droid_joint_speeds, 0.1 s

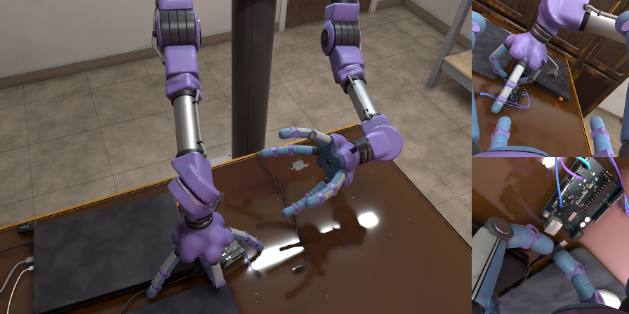R joints 59 3 16 28 -80 4, 792 -288 0, 15 5 -99, 96 24 15, 7, tips 0 -9 161, 137 0 164, 1 18 161, -141 0 162. L joints 28 -7 57 -122 90 -136, 689 -81 187, 19 -98 0, -26 -5 97, 195, tips 0 110 179, 110 0 179, 0 -110 179, -110 0 179. Camera 1271 -327 904, -67 14 -73, 20 98 1

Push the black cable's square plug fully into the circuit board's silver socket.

[0.02, 0.00, -0.04, -0.01, 0.02, -0.01, 1.00, 0.000, 0.000, 0.000, -0.018, 0.000, 0.008, -0.009, 0.003, 0.005, 0.000, 0.000, 0.000, 0.00, 0.00, 0.00, 0.00, 0.00, 0.00, 0.00, 0.000, 0.000, 0.000, 0.000, 0.000, 0.000, 0.000, 0.000, 0.000, 0.000, 0.000, 0.000]
